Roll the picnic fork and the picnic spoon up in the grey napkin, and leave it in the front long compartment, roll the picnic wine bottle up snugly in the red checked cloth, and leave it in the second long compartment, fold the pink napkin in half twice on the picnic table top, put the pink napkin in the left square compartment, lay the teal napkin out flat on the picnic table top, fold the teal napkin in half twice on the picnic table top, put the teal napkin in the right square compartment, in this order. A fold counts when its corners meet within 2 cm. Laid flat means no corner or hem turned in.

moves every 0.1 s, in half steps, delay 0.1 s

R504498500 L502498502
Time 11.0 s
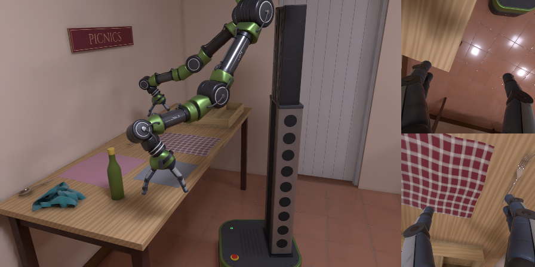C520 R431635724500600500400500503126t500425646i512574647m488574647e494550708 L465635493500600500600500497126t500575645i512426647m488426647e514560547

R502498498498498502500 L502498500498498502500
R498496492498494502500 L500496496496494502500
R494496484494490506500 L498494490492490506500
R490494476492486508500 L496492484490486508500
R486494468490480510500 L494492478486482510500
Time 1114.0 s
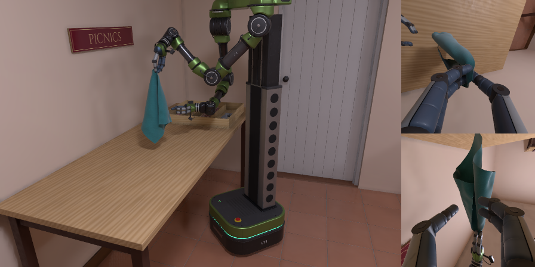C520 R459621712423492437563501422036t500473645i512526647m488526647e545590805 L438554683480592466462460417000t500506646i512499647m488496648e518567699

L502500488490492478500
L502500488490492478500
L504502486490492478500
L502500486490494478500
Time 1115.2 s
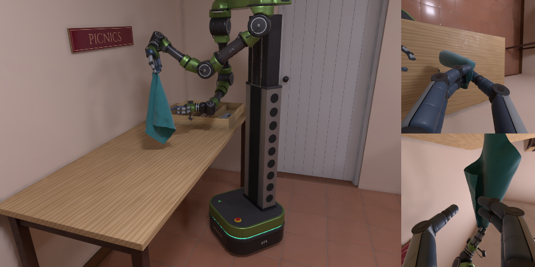C520 R459621712423492437563501422036t500473645i512526647m488526647e545590805 L438555676519584449457460419000t500506646i512499646m488495648e509556700

L504500494496498492500
hold
hold
hold
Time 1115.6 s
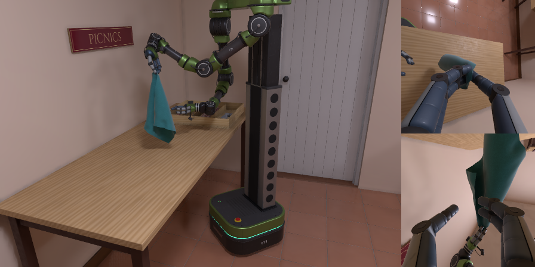C520 R459621712423492437563501422036t500473645i512526647m488526647e545590805 L438556675524582447456460419000t500506646i512499646m488495648e508556700

hold
hold
hold
hold
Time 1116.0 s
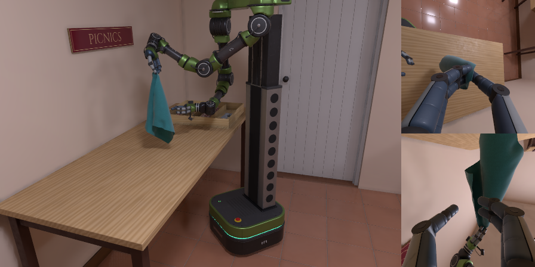C520 R459621712423492437563501422036t500473645i512526647m488526647e545590805 L438556675524582447456460419000t500506646i512499646m488495648e508556700

hold
hold
hold
hold
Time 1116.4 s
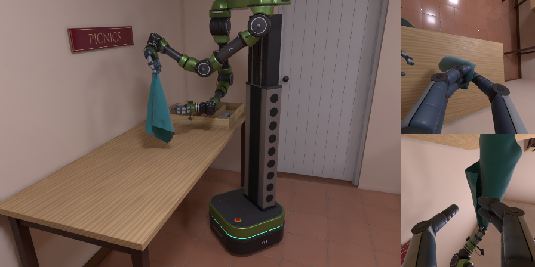C520 R459621712423492437563501422036t500473645i512526647m488526647e545590805 L438556675524582447456460419000t500506646i512499646m488495648e508556700

hold
hold
hold
hold
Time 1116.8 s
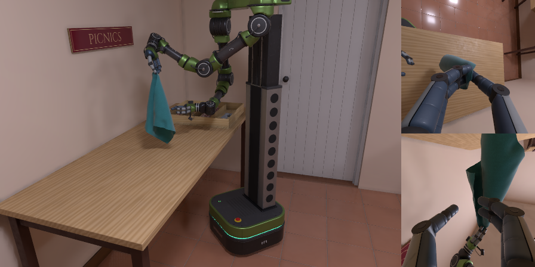C520 R459621712423492437563501422036t500473645i512526647m488526647e545590805 L438556675524582447456460419000t500506646i512499646m488495648e508556700

hold
hold
hold
hold
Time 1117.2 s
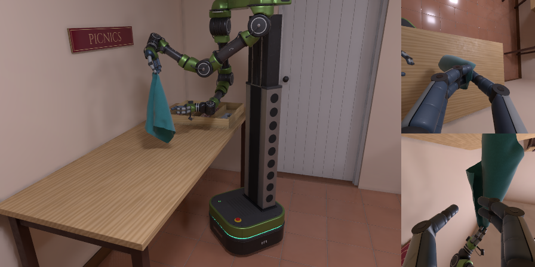C520 R459621712423492437563501422036t500473645i512526647m488526647e545590805 L438556675524582447456460419000t500506646i512499646m488495648e508556700

hold
hold
hold
hold
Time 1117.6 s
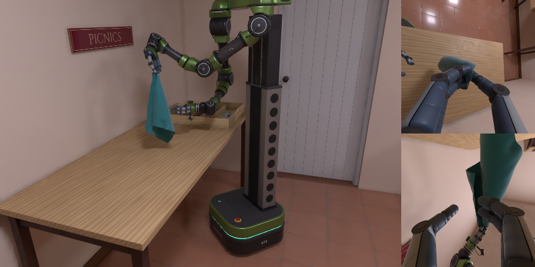C520 R459621712423492437563501422036t500473645i512526647m488526647e545590805 L438556675524582447456460419000t500506646i512499646m488495648e508556700

hold
hold
hold
hold
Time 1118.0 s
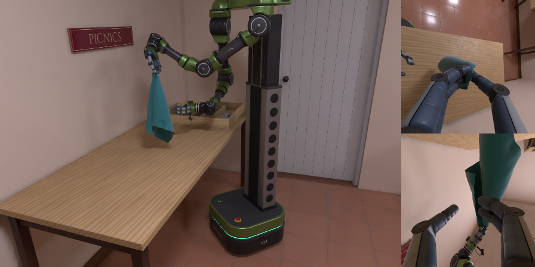C520 R459621712423492437563501422036t500473645i512526647m488526647e545590805 L438556675524582447456460419000t500506646i512499646m488495648e508556700

hold
hold
hold
R496504496498498500500t500502500i500498500m500498500
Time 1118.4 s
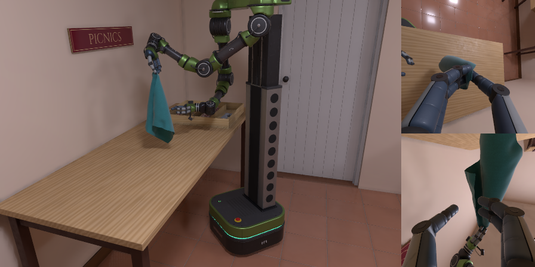C520 R459621712423492437563501422036t500473645i512526647m488526647e545590805 L438556675524582447456460419000t500506646i512499646m488495648e508556700

R488510492498496500500t500505499i500495499m500496499
R476518484496492502500t500502499i500498499m500498499
R466522480496490504500t500499500m500499500
R460522474494486506500i500501500m500501500
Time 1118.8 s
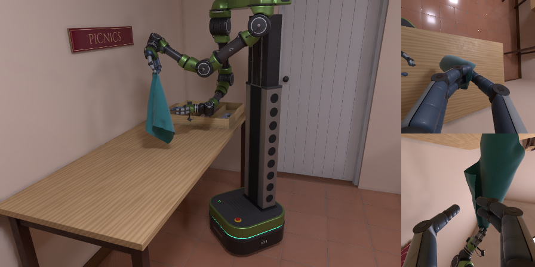C520 R456623711425490435565500424030t500476645i512523646m488523646e546591802 L438555675524582447456460419000t500506646i512499646m488495648e508556700

R458522474494486506500t500499501
R458520470494484504500
R458518470494484504500
R460516468494484504500
